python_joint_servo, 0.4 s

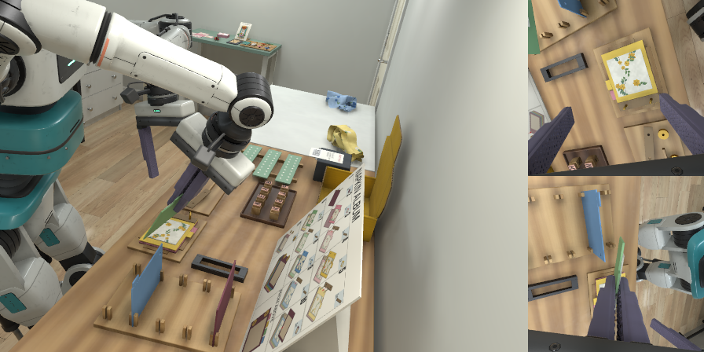R joints -42 135 22 82 -30 90 -52, 404 -340 218, -36 31 -88, -75 46 47, 4. L joints 96 -3 -89 95 83 -82 -23, 388 -138 162, 20 -17 -97, -82 51 -26, 116. Torso joints 354. Base. Camera 426 -960 620, 18 86 -47, 98 -12 14
right.servo_j([-0.727, 2.358, 0.387, 1.424, -0.523, 1.564, -0.899])
right.gripper.move(0.004)
left.servo_j([1.667, -0.055, -1.553, 1.652, 1.441, -1.438, -0.410])
left.gripper.move(0.116)
torso.move(0.354)
base.move(0.000, 0.000, 0.000)

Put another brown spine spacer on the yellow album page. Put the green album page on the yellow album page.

right.servo_j([-0.909, 2.341, 0.411, 1.379, -0.249, 1.661, -0.764])
right.gripper.move(0.000)
left.servo_j([1.748, -0.045, -1.478, 1.820, 1.252, -1.323, -0.455])
